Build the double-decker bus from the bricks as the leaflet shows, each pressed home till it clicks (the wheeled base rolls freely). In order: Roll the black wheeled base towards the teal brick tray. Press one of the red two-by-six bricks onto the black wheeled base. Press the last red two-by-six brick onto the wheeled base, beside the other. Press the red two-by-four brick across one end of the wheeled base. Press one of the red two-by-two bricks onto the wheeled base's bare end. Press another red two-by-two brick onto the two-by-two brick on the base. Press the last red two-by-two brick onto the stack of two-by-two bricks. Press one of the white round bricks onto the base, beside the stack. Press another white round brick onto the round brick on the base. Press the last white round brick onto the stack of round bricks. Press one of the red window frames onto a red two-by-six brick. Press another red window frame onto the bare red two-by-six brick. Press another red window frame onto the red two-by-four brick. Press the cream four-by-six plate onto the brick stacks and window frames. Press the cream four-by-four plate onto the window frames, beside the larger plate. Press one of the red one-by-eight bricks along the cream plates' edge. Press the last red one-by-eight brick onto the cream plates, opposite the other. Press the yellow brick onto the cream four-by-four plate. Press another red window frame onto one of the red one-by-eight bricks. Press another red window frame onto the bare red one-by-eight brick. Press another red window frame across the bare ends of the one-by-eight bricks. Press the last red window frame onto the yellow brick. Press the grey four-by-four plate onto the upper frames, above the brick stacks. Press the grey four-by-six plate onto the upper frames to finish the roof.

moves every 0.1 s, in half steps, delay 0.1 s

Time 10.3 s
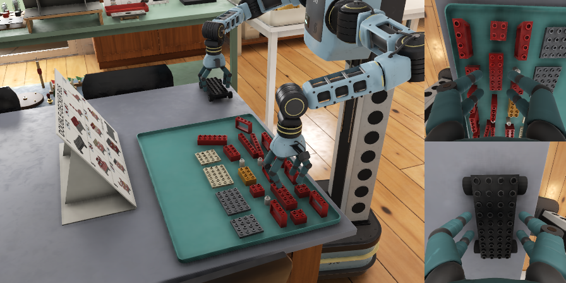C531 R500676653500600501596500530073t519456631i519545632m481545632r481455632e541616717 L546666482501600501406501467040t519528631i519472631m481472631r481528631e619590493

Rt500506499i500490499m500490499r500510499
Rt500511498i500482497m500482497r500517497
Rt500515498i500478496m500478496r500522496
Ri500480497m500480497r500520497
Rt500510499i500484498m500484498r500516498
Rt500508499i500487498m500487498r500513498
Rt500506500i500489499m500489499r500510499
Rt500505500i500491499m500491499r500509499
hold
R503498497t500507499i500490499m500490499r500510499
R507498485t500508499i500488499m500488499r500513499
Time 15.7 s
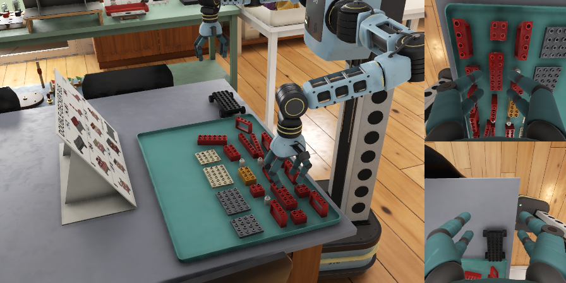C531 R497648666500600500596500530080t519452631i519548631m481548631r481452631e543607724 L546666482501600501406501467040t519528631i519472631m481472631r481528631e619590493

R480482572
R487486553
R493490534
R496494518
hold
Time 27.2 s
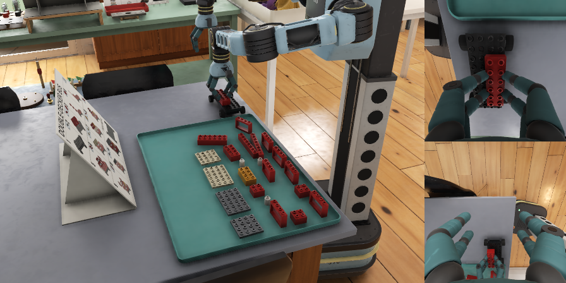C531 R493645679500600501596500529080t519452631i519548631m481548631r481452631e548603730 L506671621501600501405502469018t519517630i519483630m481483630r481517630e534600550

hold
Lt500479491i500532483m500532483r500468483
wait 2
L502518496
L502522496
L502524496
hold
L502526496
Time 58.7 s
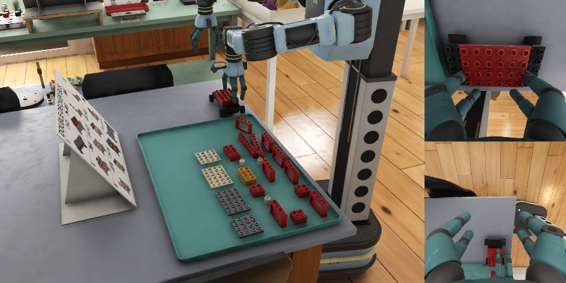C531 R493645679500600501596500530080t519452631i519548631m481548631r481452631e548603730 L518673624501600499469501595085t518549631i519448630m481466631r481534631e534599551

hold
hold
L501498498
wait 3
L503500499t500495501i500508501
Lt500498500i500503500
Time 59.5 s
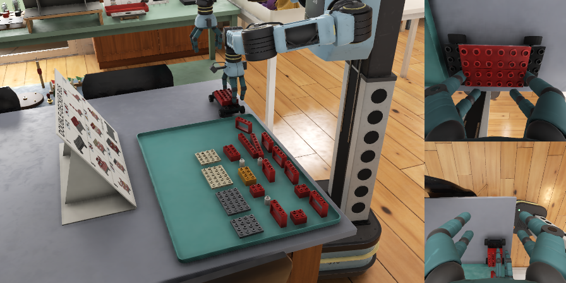C531 R493645679500600501596500530080t519452631i519548631m481548631r481452631e548603730 L518673624501600499469501595085t518549630i519448630m481466631r481534631e534599551

Lt500501500i500499500
Lt500503500i500497500m500497500r500503500
Lt500505500i500495500m500495500r500505500
Lt500513500i500487500m500477500r500523500
Lt500518499m500473501r500527501
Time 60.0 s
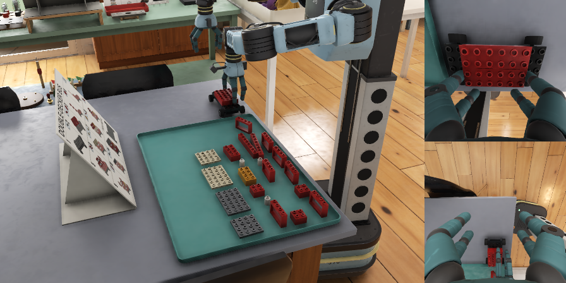C531 R493645679500600501596500530080t519452631i519548631m481548631r481452631e548603730 L518673624501600499469501595093t518553631i519444630m481462631r481537631e534599551

Lt500512500i500492500
Lt500506500i500497501m500485499r500515499
Lt500499501
Lt500498501i500500501
hold
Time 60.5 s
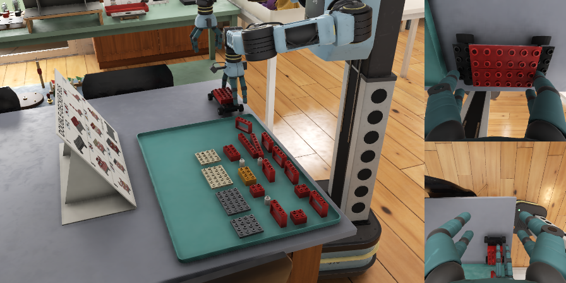C531 R493645679500600501596500529080t519452631i519548631m481548631r481452631e548603730 L518673624502600499469501595112t518568631i519433631m481435631r481565631e534599551

Lt500498500
hold
hold
Lt500499500
hold
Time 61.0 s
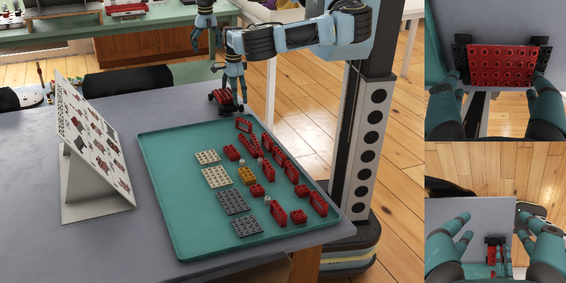C531 R493645679500600501596500530080t519452631i519548631m481548631r481452631e548603730 L518673624501600499469501595112t518566631i519434631m481434631r481566631e534599551

hold
hold
hold
L503482499t501500501
L503468499t501501501
L503458499t500501500
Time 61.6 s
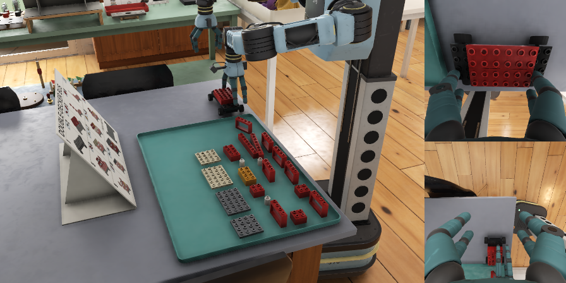C531 R493645679500600501596500530080t519452631i519548631m481548631r481452631e548603730 L518672624502600499469501595112t518565631i519434631m481434631r481566631e534599551

L501460498
L501472498
hold
hold
hold
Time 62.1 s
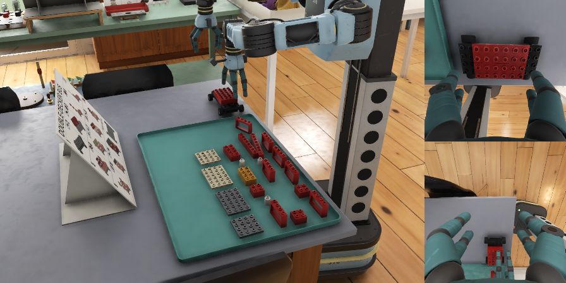C531 R493645679500600501596500530080t519452631i519548631m481548631r481452631e548603730 L518666624501600499469501595112t519566631i519434631m481434631r481566631e533596551

hold
L502482495
L501464483
L499456453
L497460420499498502500
L499474390
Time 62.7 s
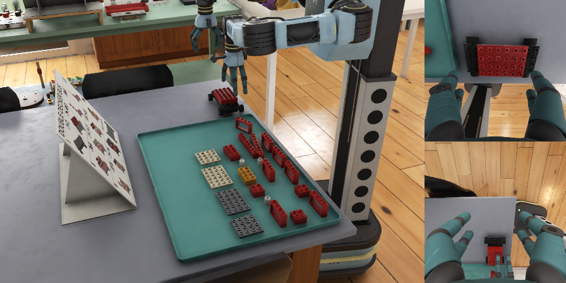C531 R493645679500600501596500530080t519452631i519548631m481548631r481452631e548603730 L518662622501600499469501595112t519566631i519434631m481434631r481566631e534594548

L501484377t500494500i500506500m500506500r500494500
L502494374500498500500t500488500i500512500m500512500r500488500
L502500374t500488500m500512500
L500504373498496499500t500489500i500511500m500511500r500489500
L499504370t500489500i500511500m500511500r500489500
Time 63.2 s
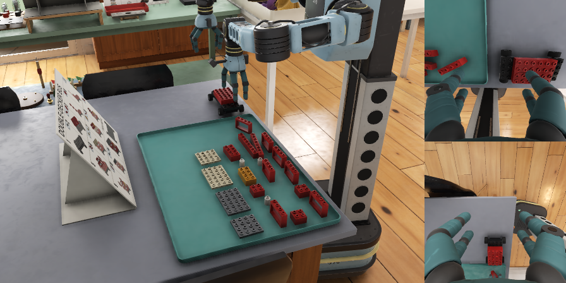C531 R493645679500600501596500530080t519452631i519548631m481548631r481452631e548603730 L518658599500600500467500595096t519556631i519443632m481444631r481556632e541591527

L500504368498496499500t500498500i500503500m500504500r500497500
L500504368t500489500i500517500m500518500r500483500
L501506371t500497500i500504500m500503500r500497500
L502508374498498499500r500498499e579494432
L501506376
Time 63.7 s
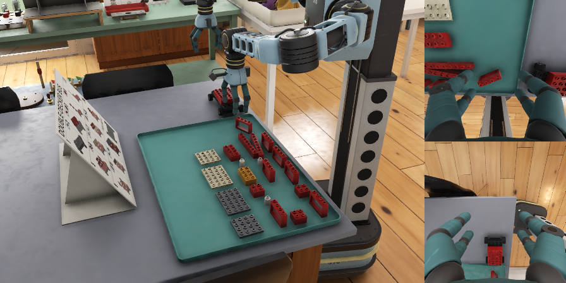C531 R493645679500600501596500530080t519452631i519548631m481548631r481452631e548603730 L517659573500600500465500594069t519543632i519457632m481459632r481542632e556591508

L501504377498496499500
L501506377
L502512378
L502522393
L502528413
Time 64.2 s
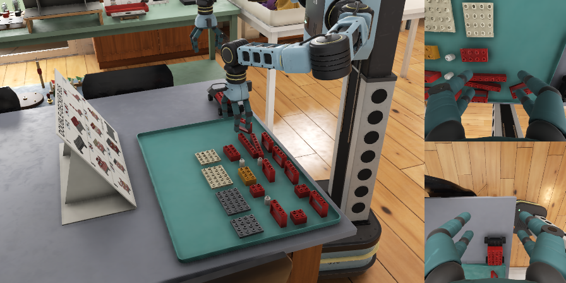C531 R493645679500600501596500530080t519452631i519548631m481548631r481452631e548603730 L517661549501600500464500593073t519544631i519455632m481455631r481545631e572591497

L501534445
L500532471
L500524489
hold
hold
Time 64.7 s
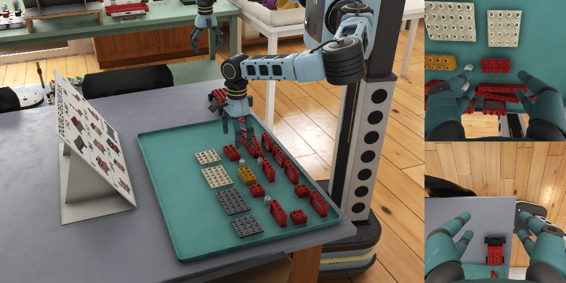C531 R493645679500600501596500529080t519452631i519548631m481548631r481452631e548603730 L517667537501600499464501593073t519544631i519455632m481455631r481545631e578592495

hold
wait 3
L501498503
hold
hold
hold
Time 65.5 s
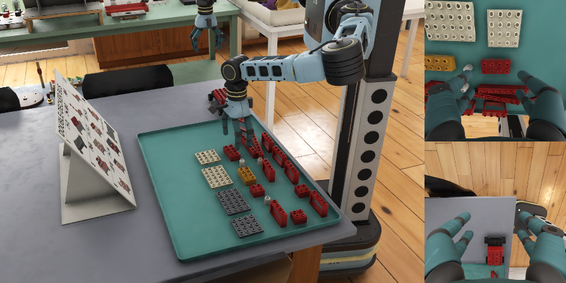C531 R493645679500600501596500530080t519452631i519548631m481548631r481452631e548603730 L517667537501600499464501593073t519544631i519455632m481455631r481545631e577593495

hold
L502514501
L502532501499498502500
L504546502
L504552502
L504546502
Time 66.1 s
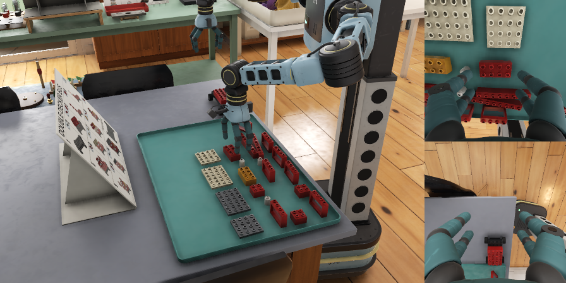C531 R493645679500600501596500530080t519452631i519548631m481548631r481452631e548603730 L517672537500600499463501593073t519544631i519455632m481455631r481545631e577594496

L502536501502500501500
L502520501
hold
hold
Lt500496500i500504500m500504500r500494501
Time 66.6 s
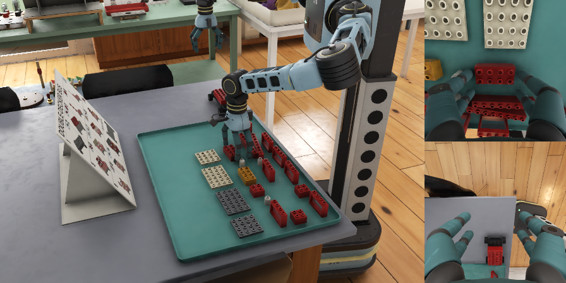C531 R493645679500600501596500530080t519452631i519548631m481548631r481452631e548603730 L517678537500600499463501593073t519544631i519455632m481455631r481545631e575596496

hold
Lt500496500
Lt500496500i500504500m500504500r500496500
Lt500496500i500504500m500504500r500496500
Lt500496500i500504500m500504500
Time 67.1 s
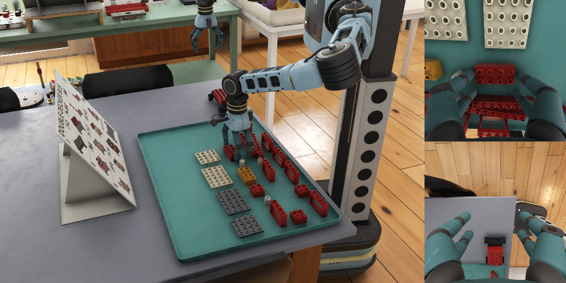C531 R493645679500600501596500529080t519452631i519548631m481548631r481452631e548603730 L517678537500600499463501593064t519539631i519459632m481459631r481539632e575596496

Lt500495500i500504500m500504500r500496500
Li500504500m500505500r500496500
Lt500495500i500505500r500495500
Lt500495500m500505500r500495500
L503502499m500505500r500495500
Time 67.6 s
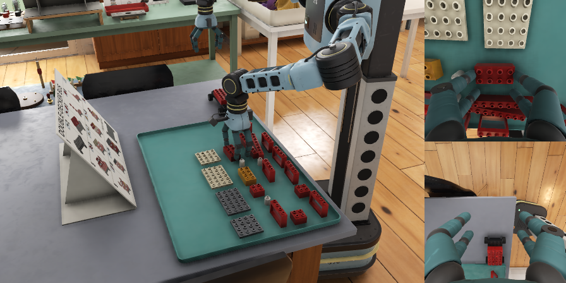C531 R493645679500600501596500530080t519452631i519548631m481548631r481452631e548603730 L517678537500600499463500593057t519536631i519462632m481465631r481534632e575596496

Lt500495500m500505500r500494500
Lm500505500r500494500
Lt500500499i500500499m500506499r500494499
Lm500506499r500494499
Lm500506500r500494500
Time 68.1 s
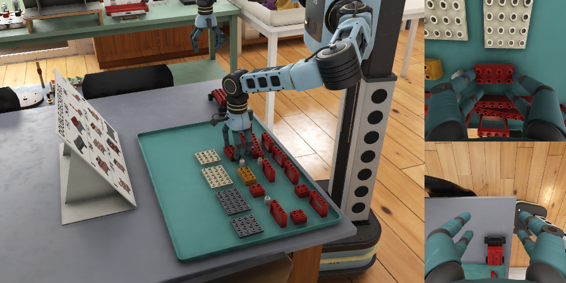C531 R493645679500600501596500530080t519452631i519548631m481548631r481452631e548603730 L517678537500600499463500593058t519535631i519461631m481472631r481526631e576596496

Li500501500m500505500r500495500
Lt500500501m500504500r500495500
Lm500505500r500495500
Li500501500m500505500r500495500
Lm500505500r500495500
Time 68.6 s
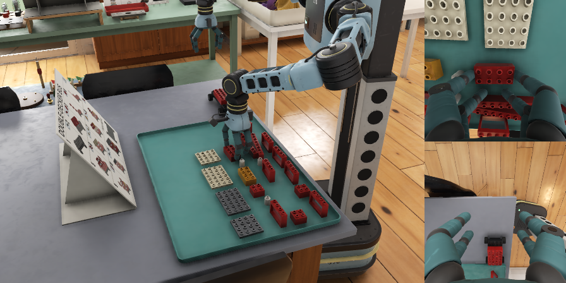C531 R493645679500600501596500530080t519452631i519548631m481548631r481452631e548603730 L517678537500600499463501593061t519537632i519460631m481479631r481519631e576596496

Lt500500499m500505500r500495500
Lm500505500r500495500
Lm500505500r500495500
Lm500505500r500495500
Lm500505500r500495500
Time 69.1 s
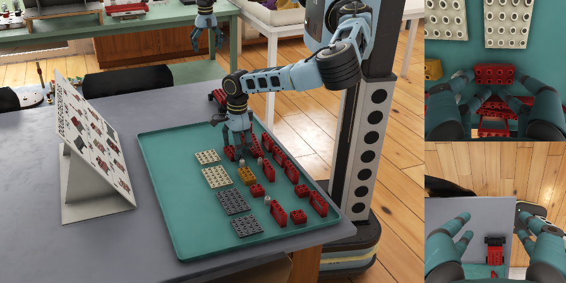C531 R493645679500600501596500530080t519452631i519548631m481548631r481452631e548603730 L517678537500600499463501593061t519537631i519460631m481486631r481512631e575596496

Lm500505500r500495500
Lm500505500r500495500
Lm500505500r500496500
Lm500505500r500497500
Lt500494500i500509500m500507497r500492497
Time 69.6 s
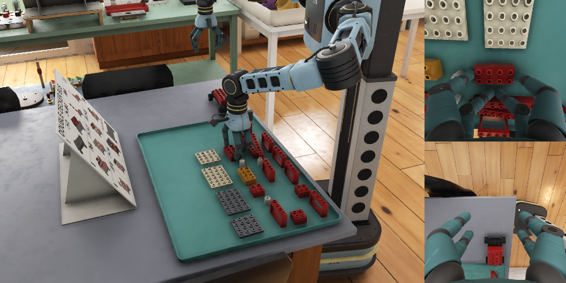C531 R493645679500600501596500530080t519452631i519548631m481548631r481452631e548603730 L517678537500600499463501593061t519537631i519460631m481492631r481506632e575596496

Lt500483497i500525496m500520488r500479487
Lt500495500i500505500m500503499r500498499
Lt500497500i500504500m500504499r500496498
Lt500487499i500520497m500517492r500482491
Lt500477494i500536490m500530480r500469479
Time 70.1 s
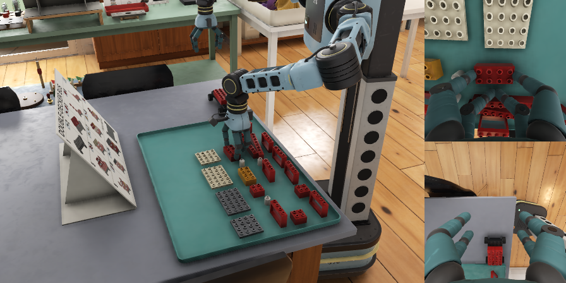C531 R493645679500600501596500529080t519452631i519548631m481548631r481452631e548603730 L517678537500600499463501593055t519534631i519462631m481494631r481505631e575596496

Lt500473492i500542486m500534475r500465474
L503500499t500473491i500541485m500535474r500467474
L502488501r500469475e497492501
L501476503m500539471r500473479
L501470503r500474480
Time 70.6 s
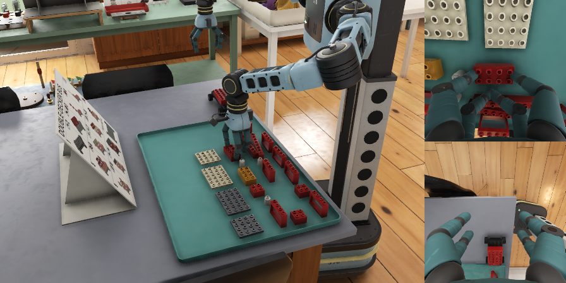C531 R493645679500600501596500530080t519452631i519548631m481548631r481452631e548603730 L517677537500600499463501593050t519531630i519465631m481492633r481496627e576596496

L502474501
L500482500
hold
hold
L502498501
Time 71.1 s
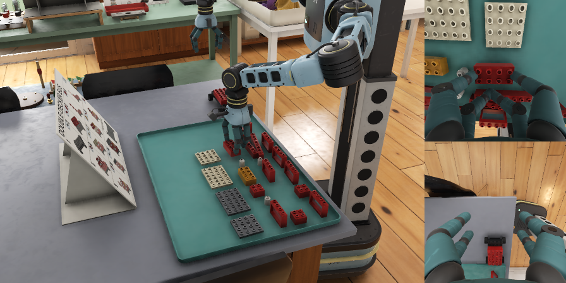C531 R493645679500600501596500530080t519452631i519548631m481548631r481452631e548602730 L517673537500600500463500593050t519531630i519465631m481492633r481496627e576594496

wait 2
L502484501
L504466502
L501442507
L501426518
L494426541500496500500
